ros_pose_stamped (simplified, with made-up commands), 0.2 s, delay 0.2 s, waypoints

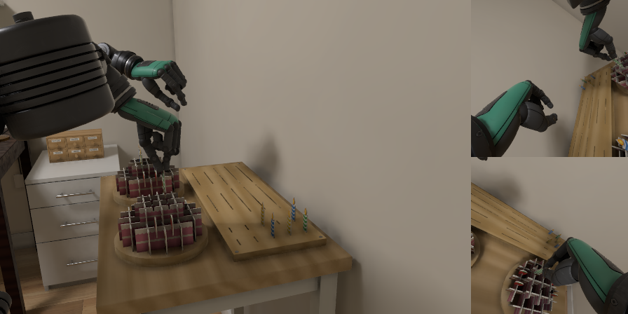R 483 48 134, 6 0 -100, 99 -15 6, 0, tips 15 38 124, 18 49 125, 6 45 62, -10 43 56, -22 42 51. L 551 255 217, 56 -21 -80, -44 74 -51, 4, tips 15 -33 124, 16 -61 126, 6 -44 74, -10 -40 66, -21 -39 59. Base. Camera 399 -671 355, 29 92 -28, 95 -30 -1
right_pose: {position: {x: 0.4835, y: 0.0478, z: 0.1337}, orientation: {x: 0.758, y: 0.652, z: 0.024, w: 0.018}}
right_gripper: {position: 0.0000}
right_thumb: {thumb_x: 0.0154, thumb_y: 0.0376, thumb_z: 0.1245}
right_index: {index_x: 0.0177, index_y: 0.0494, index_z: 0.1250}
right_middle: {middle_x: 0.0065, middle_y: 0.0446, middle_z: 0.0625}
right_ring: {ring_x: -0.0102, ring_y: 0.0426, ring_z: 0.0562}
right_little: {little_x: -0.0221, little_y: 0.0419, little_z: 0.0511}
left_pose: {position: {x: 0.5514, y: 0.2549, z: 0.2174}, orientation: {x: -0.301, y: 0.899, z: -0.201, w: 0.246}}
left_gripper: {position: 0.0044}
left_thumb: {thumb_x: 0.0150, thumb_y: -0.0330, thumb_z: 0.1244}
left_index: {index_x: 0.0156, index_y: -0.0610, index_z: 0.1255}
left_middle: {middle_x: 0.0061, middle_y: -0.0438, middle_z: 0.0739}
left_ring: {ring_x: -0.0100, ring_y: -0.0400, ring_z: 0.0663}
left_little: {little_x: -0.0211, little_y: -0.0389, little_z: 0.0592}
base: {forward: 0.0000, left: 0.0000, turn_left: 0.000}

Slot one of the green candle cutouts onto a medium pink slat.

right_pose: {position: {x: 0.4831, y: 0.0483, z: 0.1147}, orientation: {x: 0.761, y: 0.648, z: 0.022, w: 0.016}}
right_gripper: {position: 0.0005}
right_thumb: {thumb_x: 0.0166, thumb_y: 0.0425, thumb_z: 0.1234}
right_index: {index_x: 0.0169, index_y: 0.0476, index_z: 0.1247}
right_middle: {middle_x: 0.0065, middle_y: 0.0436, middle_z: 0.0674}
right_ring: {ring_x: -0.0102, ring_y: 0.0415, ring_z: 0.0594}
right_little: {little_x: -0.0206, little_y: 0.0400, little_z: 0.0541}
left_pose: {position: {x: 0.5517, y: 0.2547, z: 0.2175}, orientation: {x: -0.297, y: 0.902, z: -0.200, w: 0.242}}
left_gripper: {position: 0.0046}
left_thumb: {thumb_x: 0.0151, thumb_y: -0.0327, thumb_z: 0.1244}
left_index: {index_x: 0.0155, index_y: -0.0610, index_z: 0.1255}
left_middle: {middle_x: 0.0062, middle_y: -0.0440, middle_z: 0.0727}
left_little: {little_x: -0.0209, little_y: -0.0389, little_z: 0.0593}
base: {forward: 0.0000, left: -0.0005, turn_left: 0.000}
